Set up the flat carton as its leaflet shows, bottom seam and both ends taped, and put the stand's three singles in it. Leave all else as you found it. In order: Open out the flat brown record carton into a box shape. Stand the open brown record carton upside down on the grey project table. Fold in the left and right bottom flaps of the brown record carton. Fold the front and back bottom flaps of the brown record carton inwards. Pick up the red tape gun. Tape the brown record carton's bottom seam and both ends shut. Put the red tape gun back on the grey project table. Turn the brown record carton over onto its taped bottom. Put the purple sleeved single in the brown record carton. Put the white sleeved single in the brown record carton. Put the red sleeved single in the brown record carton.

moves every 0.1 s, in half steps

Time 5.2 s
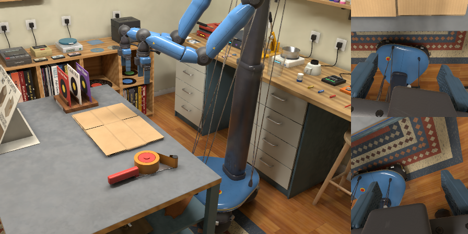C528 R429704788500600500459500591094e504654788 L466683693500600500459500591094e539649690

R498504498500500500468 L498504498500500500460
R500508474498496502500 L496504499500500500460
R506510432495490507500 L494504499500500500460
R510512405491486509500
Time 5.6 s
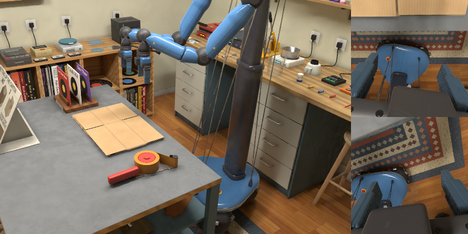C528 R430705778496600497455501589088e507656786 L466683693500600500459500591092e539649690

R511512401490486512500
R511514401490486512500 L496504499500500500460
R510516403491484509500
R510516405491484509500
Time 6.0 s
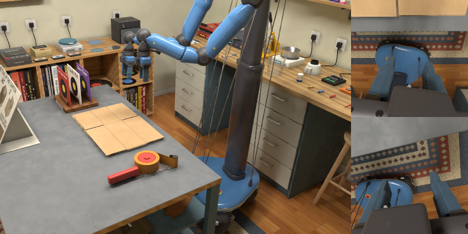C528 R433707757489599490444502583062e513658781 L466683693499600500459500591044e539649690

R512514405490486512500
R514514405490486512500
R514514405489484510500
R510512430493488507500
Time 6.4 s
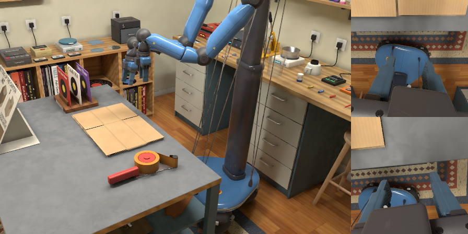C528 R437709737483597482435503576062e517659777 L466683693499600500459500591044e539649690

R501510469
hold
hold
hold
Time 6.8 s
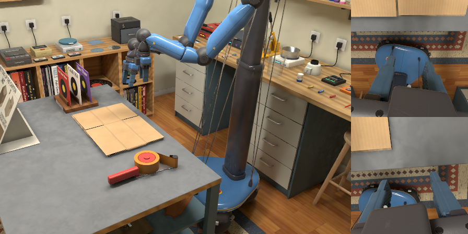C528 R437709735482597481435503576062e517659776 L466683693499600500459500591044e539649690

hold
hold
R495508497 L493508497
R493508497 L491508497
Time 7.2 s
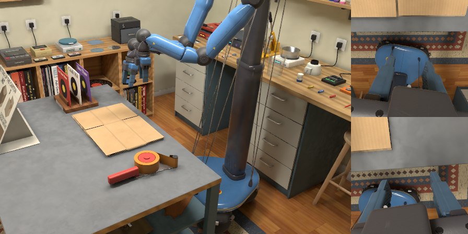C528 R437709735482597481435503576062e517659776 L466683693499600500459500591044e539649690

R493508497 L492506499
hold
hold
R496504499
B502498503
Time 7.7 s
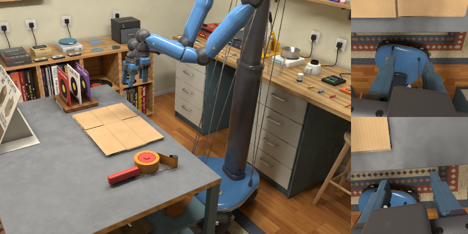C528 R437710735482597481435503576062e517659776 L466683693499600500459500591044e539649690

B506493513
B513486526
B521479539
B527474550
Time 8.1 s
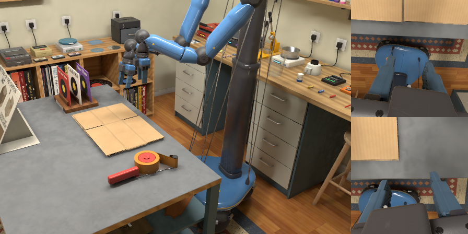C528 R432709727483596480429502571062e508659773 L464683687499600500453500588044e536649690

B531470558
B533467563
B534467565
B534468563
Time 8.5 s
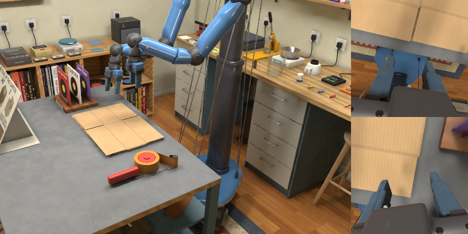C528 R418710705488597477417503556062e485659765 L457683671500600500437500578044e529649688

B532470558
B530474551
B523479542
B514485529
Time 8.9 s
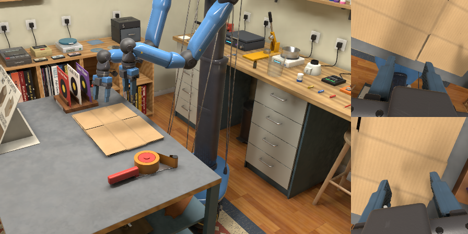C528 R409711682492597476410503543062e470660756 L452685655500600500426500567044e525651686

B505493515
hold
hold
hold
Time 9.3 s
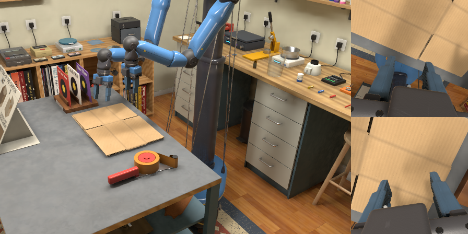C528 R412708680492597475408503540062e468660754 L456682655499600500424500565044e524650686

hold
hold
hold
hold
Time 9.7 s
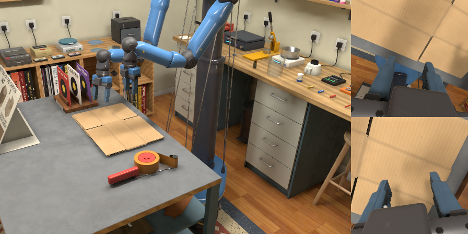C528 R410709680492597475408503540062e468660754 L454683654500600500424500565044e524650685

hold
hold
R501504496 L502506500498502500500
R511506482498496500500 L510522502487516506500
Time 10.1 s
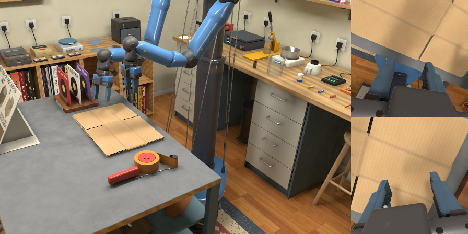C528 R411709680492597475408503540062e468660754 L455682654499600499424500565044e524651686

R521512466494494503500 L524542509474532512500
R529514463492492503500 L532550511466538513500
R531512465492492503500 L532546511465540511500
R531512465492494503500 L530542512465540507500
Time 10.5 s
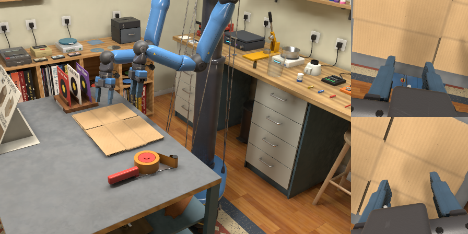C528 R416709672492595470406503535062e469660753 L461690656488597478444511582044e539659695

R527512466492494503500 L526542510464540505500
R523514466494492503500 L524542509466540503500
R523516468494492503500 L522542509468540501500
R523514468494494503500 L522540509466540501500
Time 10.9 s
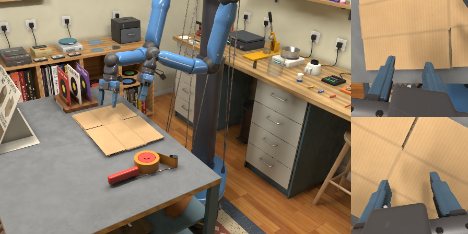C528 R422710665491594466405502530062e471660752 L466697658476588460470533590044e556664702

R524512470494494503500 L524538511466540501500
R522510470494494503500 L524538511467542499500
R524510470494494501500 L522538511467542497500
R522510470494494501500 L520538511467540497500
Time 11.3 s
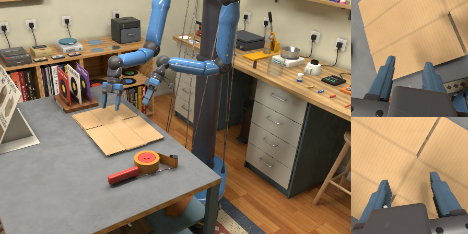C528 R427711658491592462403501526062e472660750 L471703660462577449499555583044e572665706

R520512471494494503500 L520538511467540497500
R518514473494496503500 L520538511467542497500
R520512475494496503500 L520536513467542497500
R522512474494494503500 L520536513467542497500
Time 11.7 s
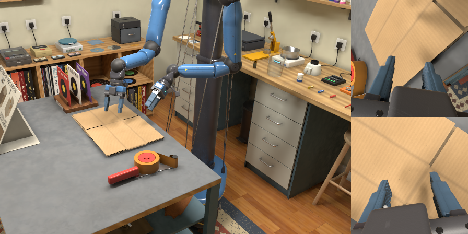C528 R431711652491590458402500522062e473659748 L475709663447564445524574563044e585663709

R522512474494494501500 L520536513469542497500
R520512475494494501500 L520536513469540495500
R519512477496496503500 L518534513471538496500
R514512486498498500500 L512524510482524499500
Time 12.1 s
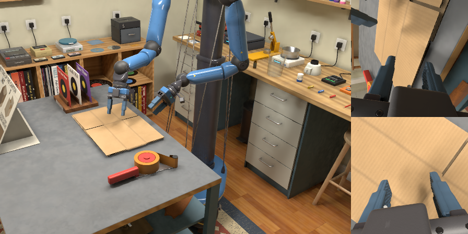C528 R436712646491588454402499518062e474659746 L479715666432554450542584534044e594661711

R505510495498498500500
hold
R498510500
L498510500500500500500
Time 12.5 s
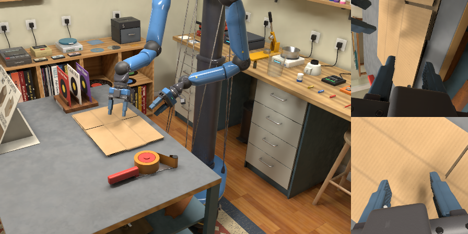C528 R437712645491588453401499517062e474659746 L480716667430553451543585530044e595661712

hold
R500510502
R502512502
R502512502
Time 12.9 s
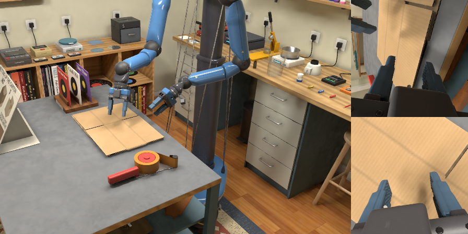C528 R437713646491588453401500517062e474659746 L480716666430553451543585530044e595661711

L500508500
hold
hold
R501532496502500500500 L493524493
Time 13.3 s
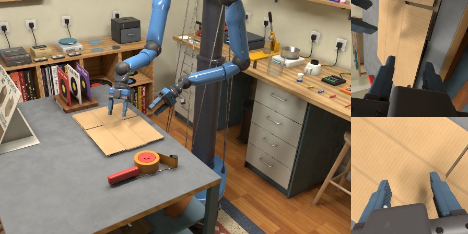C528 R437713646491588453401499517062e474659746 L480716666430553451543585530044e595661712

R501554494 L484538486
R501560492502500500500 L478542485
R501554492502502500500 L478538487
R501544494 L480532489
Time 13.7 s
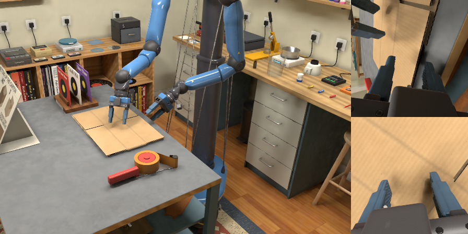C528 R437724644491589455402500518062e473658743 L475722663430552451543585530044e588662711

R500534498502500500500 L484526490
R500528500 L486522490
R500522500 L486520490
R500516502 L484516490
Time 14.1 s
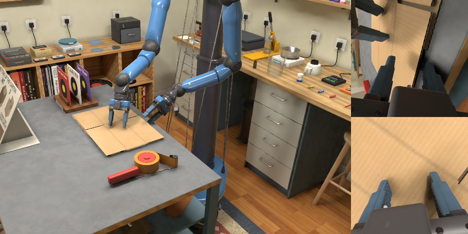C528 R437727644492589455402500518062e472657741 L472725661430552451543585530044e583663710

R500514502 L484512488
L482510489
R500514502500500500500 L484510490
L491504493498500502500
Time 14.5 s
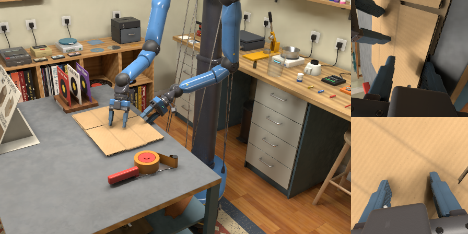C528 R437727644492589455402500518062e472657741 L469725659430553451543585530044e580664709

L496496499495500507500
L500492500492500511500
L500490500490500516500
L495496497490500516500
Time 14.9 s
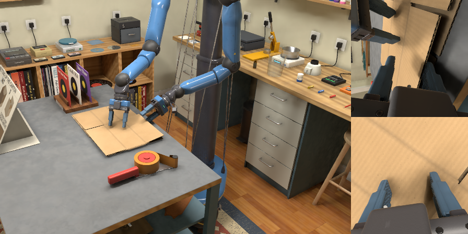C528 R437727644492589455402500518062e472657741 L469722659426543448535590525045e581664709

R502514502 L489504494488500516500
L482508489490500514500
L476508487495502509500
L480508489
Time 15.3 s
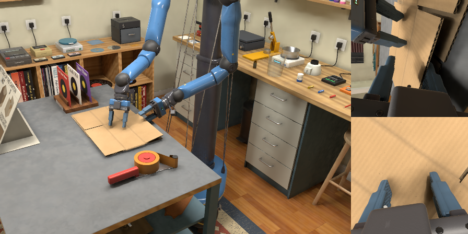C528 R437727643492589455402500518062e472657741 L465722657423535447528594520045e578664709

L491508493
hold
hold
R496490525496500501460 L498506498498498502460
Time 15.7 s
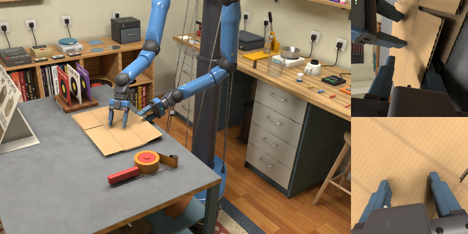C528 R437726644492589454402500518062e472657741 L465722657423534447528594520044e577664708

R489468546490500501460 L500506500497498505460
R484456553488500502460 L505506503497500505460
R483452551488498502500 L507506505496500503500
R483452549486500504460 L507502505497500505500
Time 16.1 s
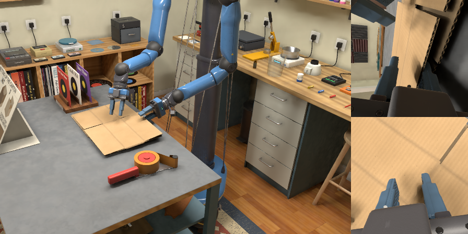C528 R433715655491584447402500517031e476662755 L465721657422530445525595517027e578664708

R479454550486500504462 L507498503495500507466
R478456554486500502500 L506492501493500509500
R478456558486500502500 L505484503492500513500
R479456562484500502500 L505476503490500516500
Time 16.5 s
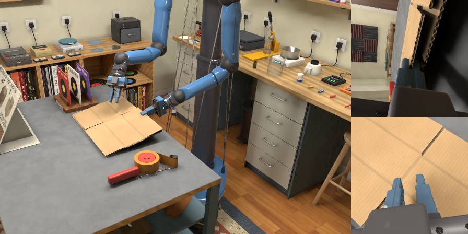C528 R429703667489578438402500518019e481664767 L467716658420521444517598512003e579664709

R477454562482500503500 L505470503488500516500
R477452562484500502500 L505468503487500518500
R477452562484502502500 L505466503487500520500
R476456552483508496500 L505460503489498518500
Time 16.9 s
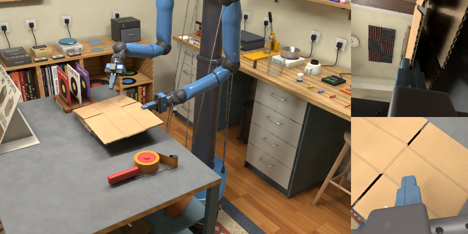C528 R424690681487569429402501519000e488665777 L468707658418505443504600503003e581664709

R474460540486514486500 L503456504492498511500
R473464524486524474500 L501448504495498507500
R474468512486534464500 L498442502499496504500
R475470510488536459500 L496440503
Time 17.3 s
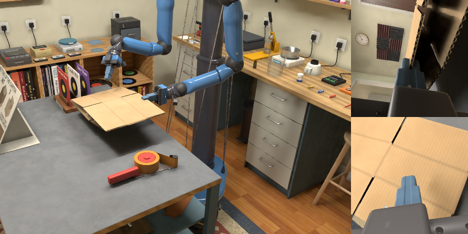C528 R418681686486564424410525537000e488665777 L468694659419501441501600501003e586663710

R475470510488536459500 L497438505498496502500
R475470508488536459500 L497438505498496502500
R473470508488538459500 L495438505498496502500
R473470508488538459500 L495438505498496502500
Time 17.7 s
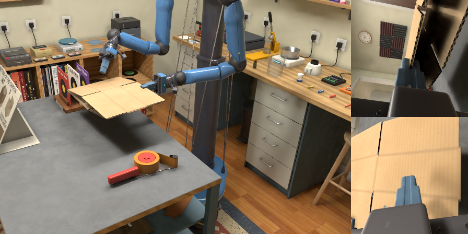C528 R412672688484561423436554555000e485665775 L467678660421501438501600500003e590662710

R475470508488534463500 L497442505498496502500
R485484506492520477500 L498466502
hold
hold
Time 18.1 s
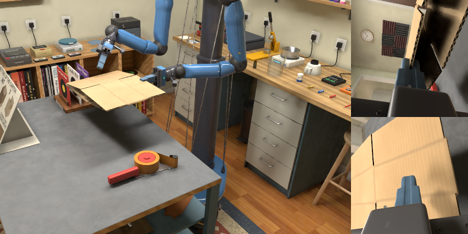C528 R410667689483560422452564560000e482665773 L466671660422500437501600500003e590662709

hold
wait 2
L502510502
R502510500 L502512502
L502510502
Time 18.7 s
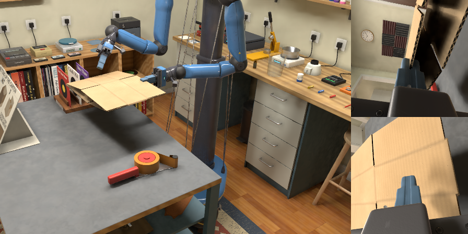C528 R410668689483560422452564560000e482665773 L467672660422500437501600500003e591662709

hold
hold
hold
R504552499497502494500
R508592497492502489500
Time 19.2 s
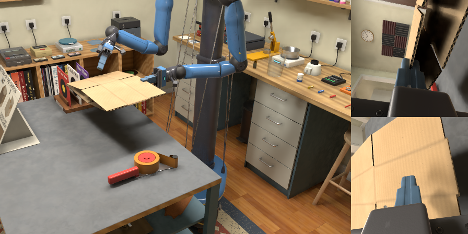C528 R410671689484560421453565559000e484665774 L467672660422500437501600500003e591662709

R515604490485502484500
R521598481479502481500
R530594473474502478500 L500508500501498504500
R537590466472502478500 L500508500501498506500
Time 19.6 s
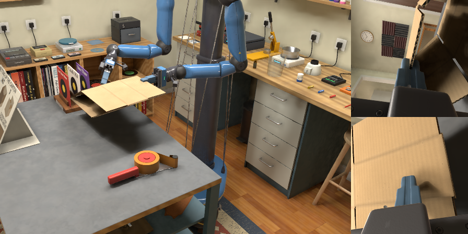C528 R415691684491549413464579549000e488665777 L467672660422501437501600500003e591662709

R544582457472502478500
R547574448472500476500
R552562440470500476500
R555552433470500476500
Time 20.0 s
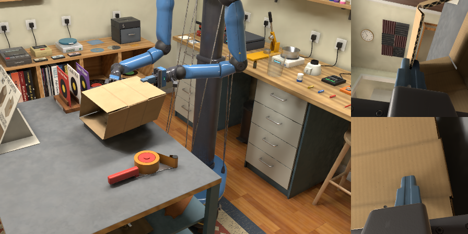C528 R424705673497530405480593530000e487665776 L467672660422500437501600500003e591662709

R558540429472500476500
R561526424472502478500
R563510422470502478500
R561498422470500476500
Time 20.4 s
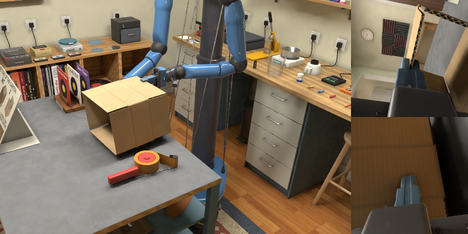C528 R437709657499508400497600508000e481664769 L467672660423500436500600500003e591662709

R558482427470500476500
R554466429470500476500
R551456434470500476500 L498506502
R541452439472500478500
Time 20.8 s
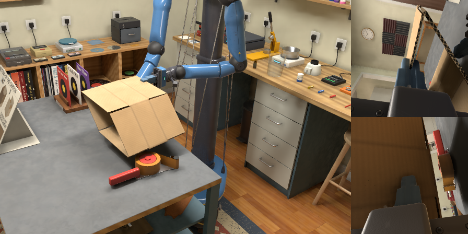C528 R449701641498486401515598485000e478662757 L467672660423500436500600500003e590662709

R527468462482500487500
R513482480489498496500
R500500502498498502500
R489514518505498507500
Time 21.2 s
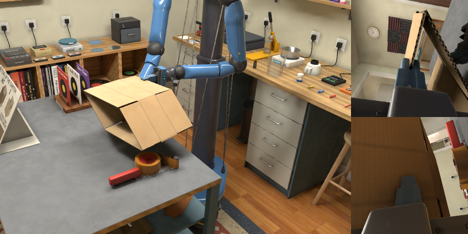C528 R452697637496480402521596479000e478662754 L467670660425496434498600496003e590662709

R474534540514496514500
R458552559523496521500
R448558571528498522500
R446550573525500520500
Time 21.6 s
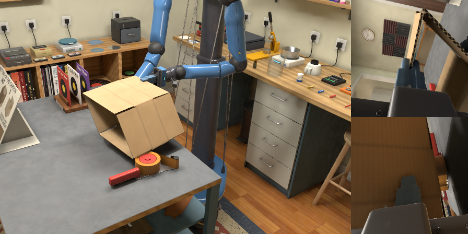C528 R444705649500495400508600495000e479663763 L467672660422499437499600500003e591662709

R442538573523500519500
R438526574521500519500
R437518576521500517500
R442514573520500513500
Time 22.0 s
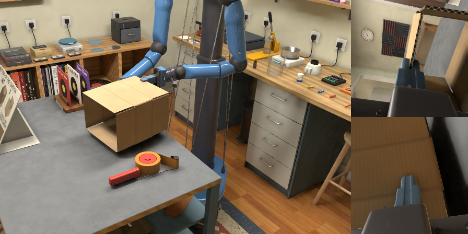C528 R431709665500512401494599512000e482664771 L467672660422500437499600501003e591662709

R464512546511500508500 L500508500496500499500
R488510516
hold
L502506500500500502500
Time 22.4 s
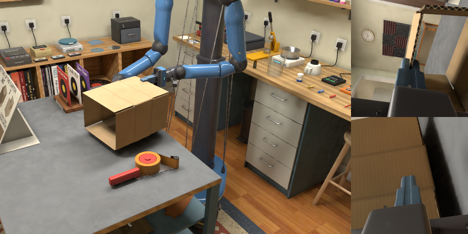C528 R426710671499517401490598517000e483665773 L467672660422500437500600499003e591662709

hold
L500508500
hold
hold
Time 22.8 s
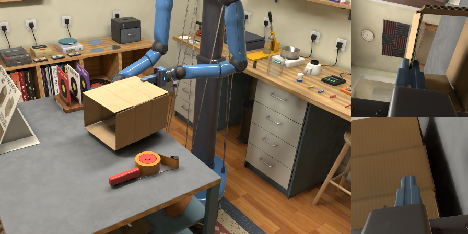C528 R426710671499517401490598517000e483665773 L467672660422500437500600500003e591662709

hold
R498508500
hold
R500508500
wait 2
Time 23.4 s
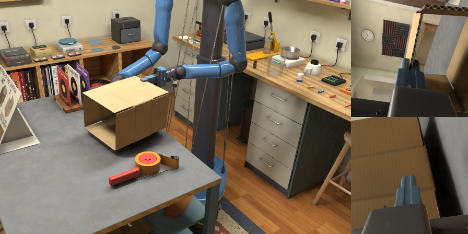C528 R426709671499517401490598517000e483665773 L467672660422500437500600500003e591662709

R498482500495498523540 L500496500499510496500
R498456498491496546540 L502484500503520493500
R498452500489496548540 L504482497503518493500
R500460502490498542540 L504486497501514496500
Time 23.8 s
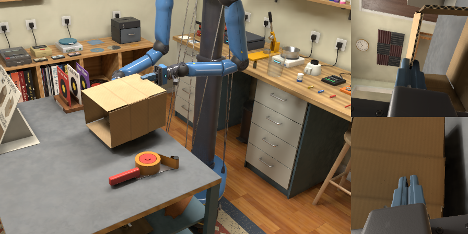C528 R425701671498511401465593511012e485665774 L467668660416505446504600502003e593661712

R498464502492498538540 L502488498499512496500
R496468503491498534530 L501490496499510496500
R494472503493498531500 L503494493499508496500
R495474505492498529500 L503496493499508496500
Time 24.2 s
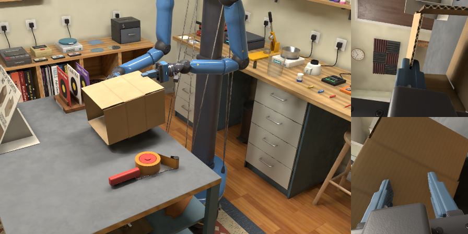C528 R425692671497505400441581506056e487665776 L467665660412509453508600503003e594661715

R497472505493496531500 L505496493501508496500
R497468505493498533500 L507496493501510496500
R494464503491498536500 L507496493499512496500
R493460505490498540500 L507496493499514494500
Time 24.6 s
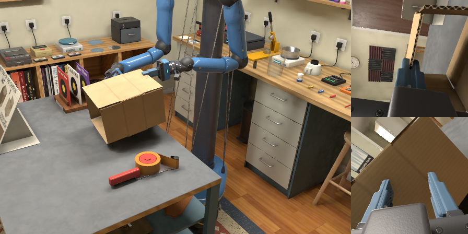C528 R424683672499498400423563500056e487665776 L469662658409513461513599504003e593661718

R491454505491496548500 L505494491501516494500
R491448507490496554500 L505494491501520494500
R487444508488496554500 L505492491501524494500
R485446508488496554500 L507492491499526494500
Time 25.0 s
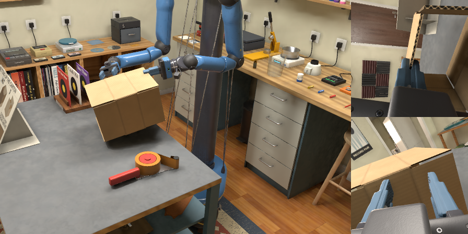C528 R421669674503491400404529494056e486665775 L470659656405520476520598504003e587662720

R487450508488496556500 L507492491497528496500
R487452508488494556500 L507494491498530498500
R485456508488494556500 L507492491498530500500
R483458509488494554500 L507490491496530503500
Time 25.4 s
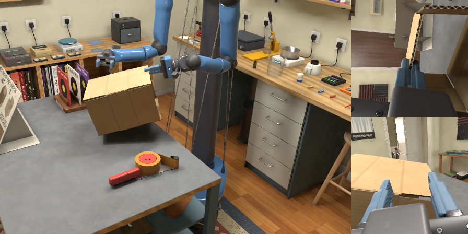C528 R418657676512486402402485490056e481664772 L471655655403522498522597498003e577664716

R483462511490494554500 L505488491497532505500
R481464511488494556500 L505486491497532505500
R481468509488492556500 L505486491497532507500
R479472507488490554500 L503484493497530509500
